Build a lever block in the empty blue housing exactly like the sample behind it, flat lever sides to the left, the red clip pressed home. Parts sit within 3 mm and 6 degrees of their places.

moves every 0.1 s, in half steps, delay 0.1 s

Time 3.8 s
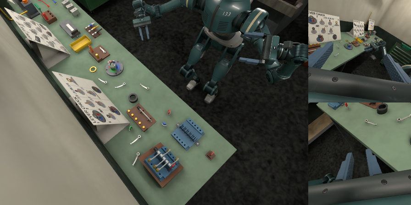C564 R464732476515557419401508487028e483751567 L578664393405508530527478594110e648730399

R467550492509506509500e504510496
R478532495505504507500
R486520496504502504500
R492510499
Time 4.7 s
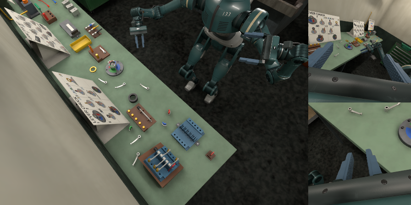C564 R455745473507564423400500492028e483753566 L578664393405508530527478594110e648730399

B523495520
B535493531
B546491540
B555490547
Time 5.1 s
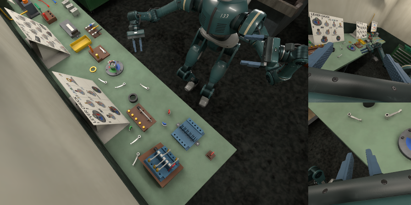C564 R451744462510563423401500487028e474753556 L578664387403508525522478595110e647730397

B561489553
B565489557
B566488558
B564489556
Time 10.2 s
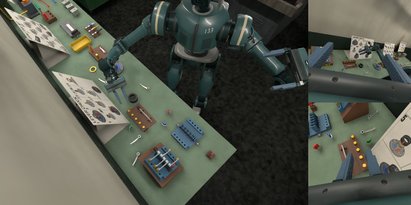C564 R439733365537563432412499452028e424733467 L583644345401508487486478596110e644710380

R525590477502500496500
R523584479
R516566482
R510546487
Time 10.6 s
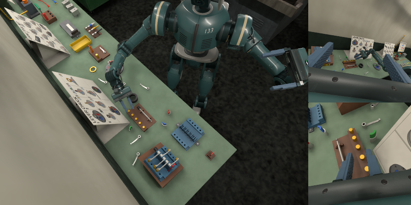C564 R444751360538564433413501451028e429740467 L583644345401508487486478596110e644710380

R505524493
hold
hold
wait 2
R498512498
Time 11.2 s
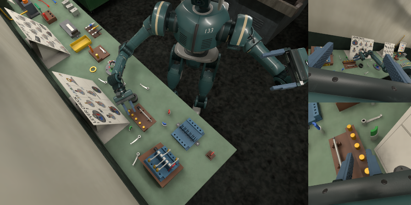C564 R445755359538564433412501452028e431742466 L583644345401508487486478596110e644710380

R501522494e512512497
R503528492
R501524494
R500516498
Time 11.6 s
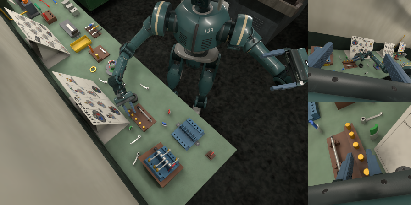C564 R445759358538563433413501452028e433744466 L583644345401508487486478596110e644710380

hold
hold
R500500500500500500472
hold
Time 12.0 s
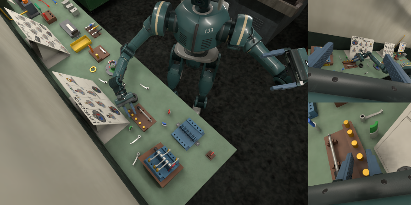C564 R445761357538564433412501452028e434744466 L583644345401508487486478596110e644710380

hold
hold
hold
hold
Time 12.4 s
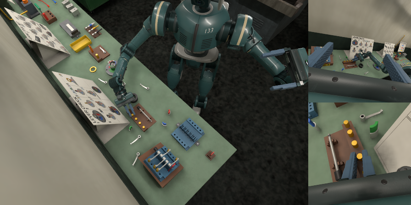C564 R445761357538564433412501452013e434744466 L583644345401508487486478596110e644710380

R500474500
R504448498
R525434493
R552436486
R581452479498498500500
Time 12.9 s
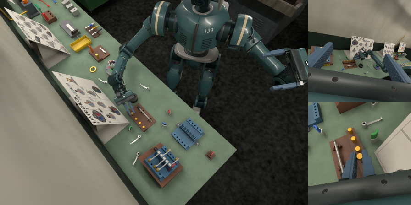C564 R447752357538564433412501452013e432742464 L583644345401508487486478596110e644710380

R598472475e525514457
R606486474500498500500e536518450
R606486472
R604488472
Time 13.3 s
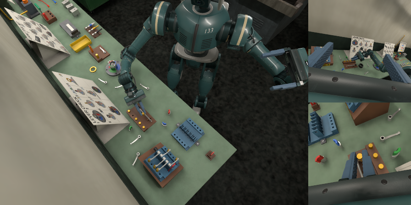C564 R466745352538563433413500451013e436743455 L583644345401508487486478596110e644710380

R604492474
R602494476500498498500
R602494476
R602498476500498500500e558510448
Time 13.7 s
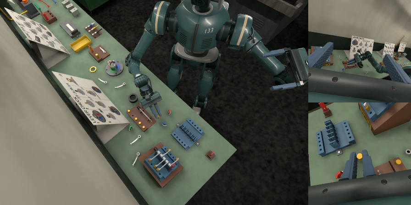C564 R488743346539563433413501450013e445745443 L583644345401508487486478596110e644710380

R604500474
R606502474
R606502474
R604502474498498500500
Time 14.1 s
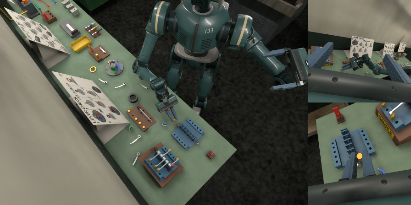C564 R509743341539564434414501450013e457746433 L583644345401508487486478596110e644710380

R602504474
R595514477500498500500
R585524480
R562538485e549508496
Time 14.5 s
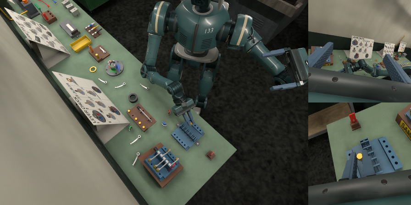C564 R531745335540563434414500449013e471745424 L583644345401508487486478596110e644710380

R541546491
R529542493
R525532493
R517518496
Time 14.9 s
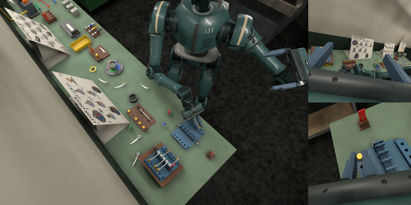C564 R541753333540563434414501448013e479747424 L583644345401508487486478596110e644710380

hold
hold
hold
R500502500
R498504502
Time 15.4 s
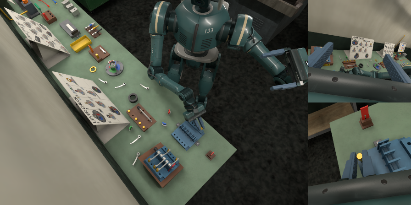C564 R543755332540563434414501448013e480747424 L583644345401508487486478596110e644710380

R498508502
R498508502
R500510500
R500510500
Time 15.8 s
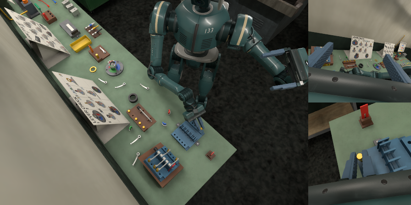C564 R543757332540563434414501448013e480748424 L583644345401508487486478596110e644710380

R500512500
R500512500
R500510500
R500510500
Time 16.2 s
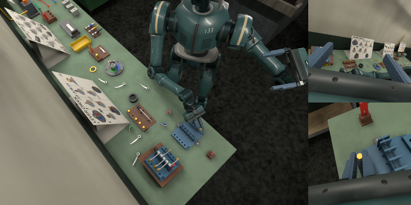C564 R543759332540563434414501448013e480748425 L583644345401508487486478596110e644710380

R500508500
hold
hold
hold
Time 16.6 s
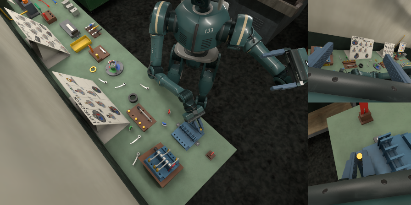C564 R543760332540563434414501448013e480749426 L583644345401508487486478596110e644710380

R500500500500500500514
R500500500500500500509
hold
hold
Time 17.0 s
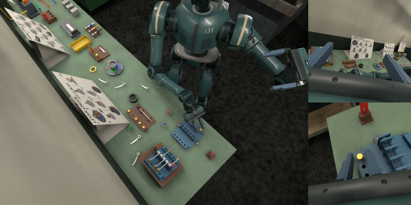C564 R543760332540563434414501448022e480749426 L583644345401508487486478596110e644710380

R498488502
R498464504
R479450508500500500506
R450452514
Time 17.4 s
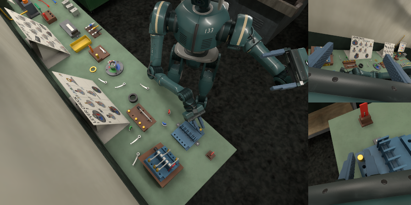C564 R543756333540563434414501448022e479748425 L583644345401508487486478596110e644710380

R421466519
R407482521
R401496521500502500500e437510537
R401500523e439510541
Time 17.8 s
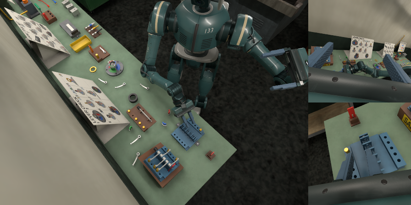C564 R526750337540563434414500449028e469747427 L583644345401508487486478596110e644710380

R401502523e439504543
R397502520
R397502520
R397500522500502500500
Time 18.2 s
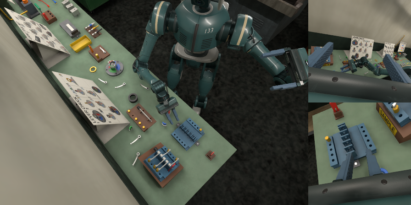C564 R504750342540563433414500449028e455748436 L583644345401508487486478596110e644710380

R399498522
R399500522
R397500522e454486545
R395502522502502500500
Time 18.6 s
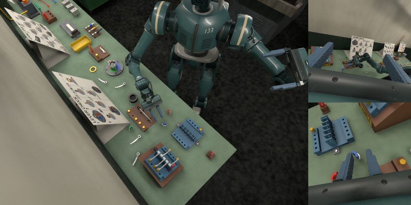C564 R483750347539563433413500450028e443746447 L583644345401508487486478596110e644710380

R397502522
R397500522
R401504519
R410508516500502500500
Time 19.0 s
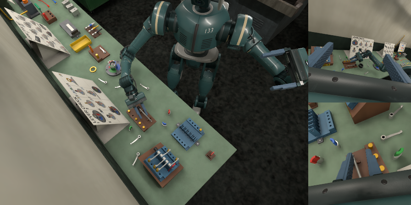C564 R461750351538564433413501451028e434742456 L583644345401508487486478596110e644710380

R433518508
R470528498
R497528494
R504516496
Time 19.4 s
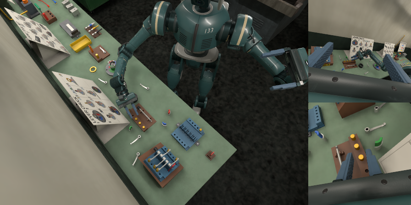C564 R450754352538564433413501451028e431740460 L583644345401508487486478596110e644710380

hold
hold
hold
R500512496
R503524494
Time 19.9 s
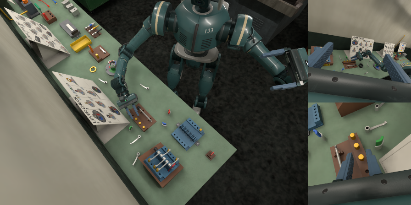C564 R450755352538564433413501451028e432741460 L583644345401508487486478596110e644710380

R505530495e514516498
R503524494
R502514496
hold
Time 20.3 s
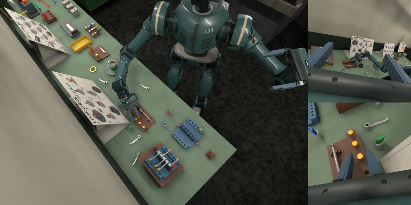C564 R451760351538564433413501451028e434743460 L583644345401508487486478596110e644710380

hold
R500500500500500500472
hold
hold
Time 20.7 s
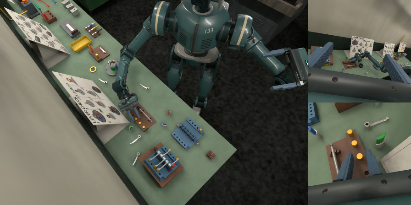C564 R451761351538564433413501451023e434743460 L583644345401508487486478596110e644710380

hold
hold
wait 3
R500476500
R502452498
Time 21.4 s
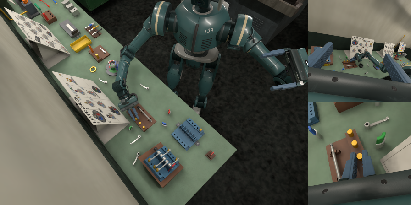C564 R451761351538564433413501451013e434743460 L583644345401508487486478596110e644710380

R517432490
R539430478500498500500
R562444467
R577462459
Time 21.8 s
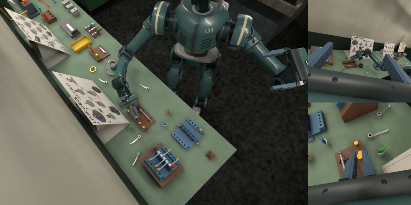C564 R455749349538564433413501451013e433740455 L583644345401508487486478596110e644710380

R588478454
R590486452498498500500
R590494452e549506439
R590496452500498500500
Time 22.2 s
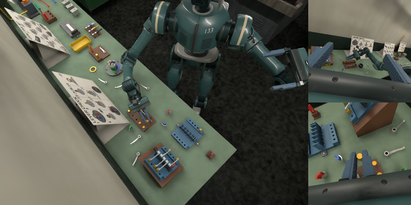C564 R472743339539564433413500450013e439739442 L583644345401508487486478596110e644710380

R590502452
R588508452
R590516454498498500500
R588520456
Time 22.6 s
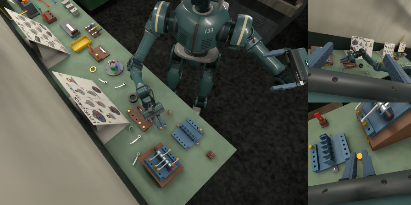C564 R491743329539564434414501449013e450739430 L583644345401508487486478596110e644710380

R581526459
R571528462
R556532470
R543530477
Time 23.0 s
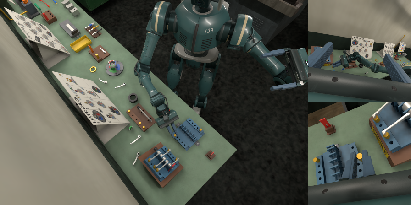C564 R508748320540563434414500449013e461738422 L583644345401508487486478596110e644710380

R532526482
R526524485500498500500
R515514492
hold
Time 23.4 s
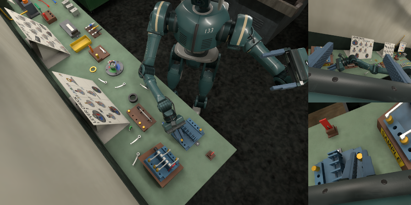C564 R516754316540563434414500448013e468738419 L583644345401508487486478596110e644710380

hold
hold
hold
R500504500
R500506500
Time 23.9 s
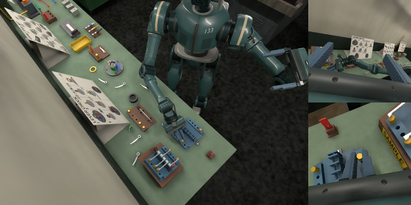C564 R517755315541563434415500448013e468738419 L583644345401508487486478596110e644710380

R500510500e508508503
R500510500
R500512502
R498512500
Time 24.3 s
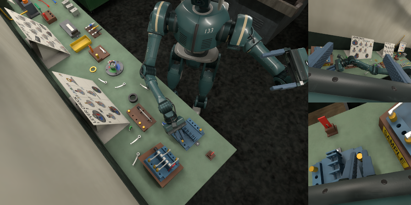C564 R517757315541563434415500448013e469739419 L583644345401508487486478596110e644710380

R498512500
R500510500
R500512500
R500512500
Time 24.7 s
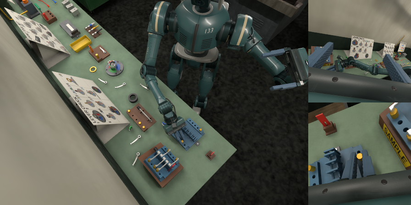C564 R517759316541563434415500448013e469740420 L583644345401508487486478596110e644710380

R500508500
hold
hold
R500500500502500500514
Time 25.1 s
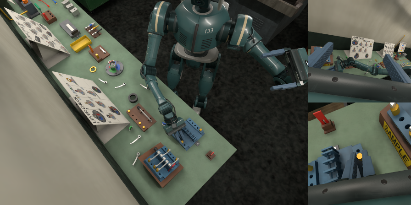C564 R517761316541563434415500448013e469741420 L583644345401508487486478596110e644710380

R500500500502500500509
hold
hold
R500496500
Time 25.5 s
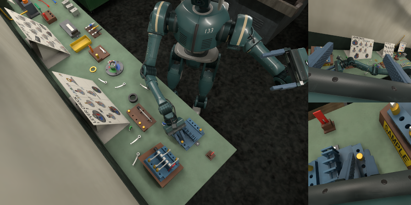C564 R517761316541564435415501448022e469740420 L583644345401508487486478596110e644710380

R498478502
R493458505498502500506
R472450515
R448456528
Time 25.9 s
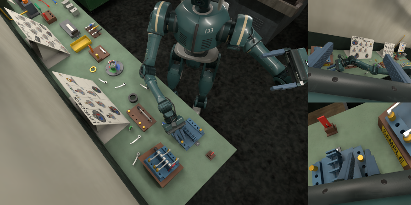C564 R516755316540563434414500448028e468739419 L583644345401508487486478596110e644710380

R427474538
R416492543
R412500546502502498500
R410498546e448512552
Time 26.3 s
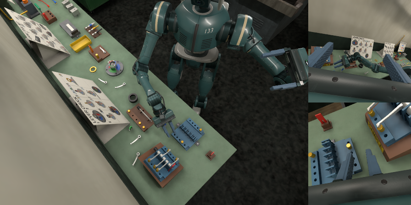C564 R500750324540563433414500449028e457740426 L583644345401508487486478596110e644710380

R412500546
R412502544
R410502544500502500500
R410502544
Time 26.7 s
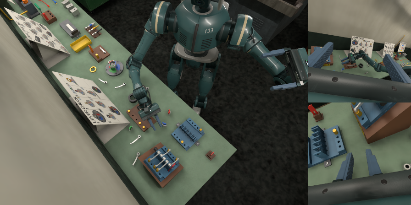C564 R481750334539563433414501450028e446742437 L583644345401508487486478596110e644710380

R412502544
R412502542
R419506537500502500500
R434514530e481498538
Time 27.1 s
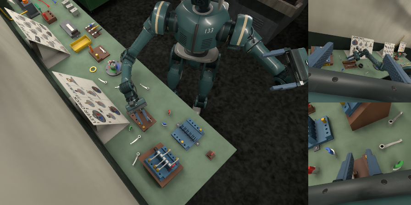C564 R463750343539563433413501451028e436740449 L583644345401508487486478596110e644710380

R462524514e496506520
R488530499
R503522494
hold
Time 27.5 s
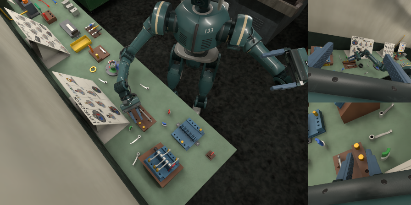C564 R456755346539563433413501451028e434741454 L583644345401508487486478596110e644710380

hold
hold
R500510496
R503522492
R505528493
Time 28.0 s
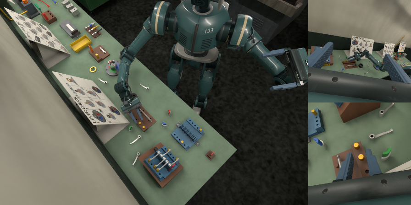C564 R456756345538563433413501451028e435742454 L583644345401508487486478596110e644710380

R505524495
hold
R500504500
hold
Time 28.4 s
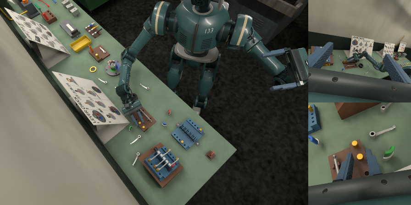C564 R457761344538563433413501451028e436743453 L583644345401508487486478596110e644710380

R498500500500500502472
hold
R500500500
hold
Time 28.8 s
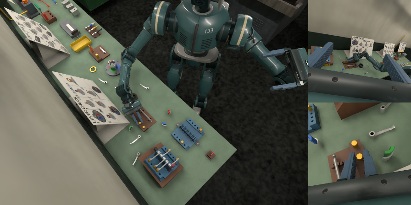C564 R457761344538563433413500451014e436743453 L583644345401508487486478596110e644710380

hold
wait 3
R500478500
R502452498
R517430492
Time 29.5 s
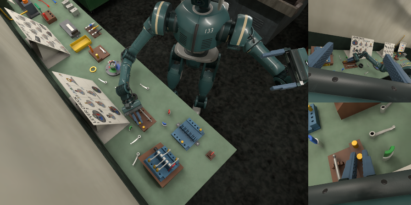C564 R457760344538563433413500451013e436742453 L583644345401508487486478596110e644710380

R536426486
R562440473502498498500
R579460463
R591480458500498500500e543502441
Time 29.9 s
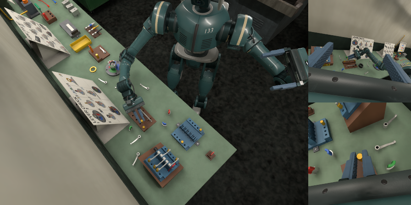C564 R464746341538564433413501451013e436738446 L583644345401508487486478596110e644710380

R593488459
R595498461498498500500
R593504459
R591514458500498500500
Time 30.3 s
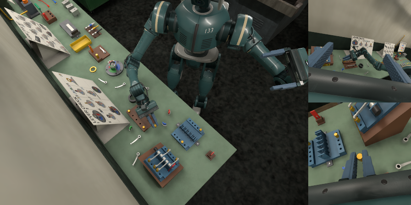C564 R483743332539564434414501450013e445738434 L583644345401508487486478596110e644710380

R589520460
R580528467500498500500
R568532472
R553534478
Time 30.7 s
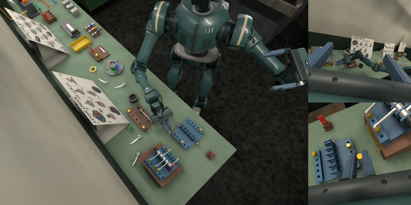C564 R502747324540564434414501449013e456738425 L583644345401508487486478596110e644710380

R545532481
R534528486
R527524489
R515514494
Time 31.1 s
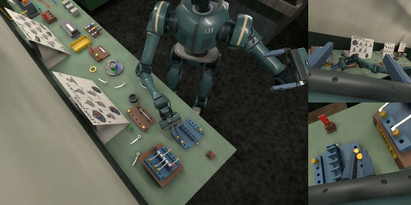C564 R512753320540564434414501448013e463739422 L583644345401508487486478596110e644710380

hold
R498500500
hold
hold
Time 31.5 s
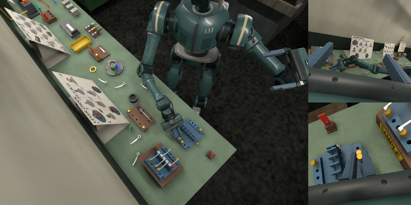C564 R513755319540564434414501448013e464740421 L583644345401508487486478596110e644710380

hold
R500502500
R500504500
R500508502e505508505
R500510502
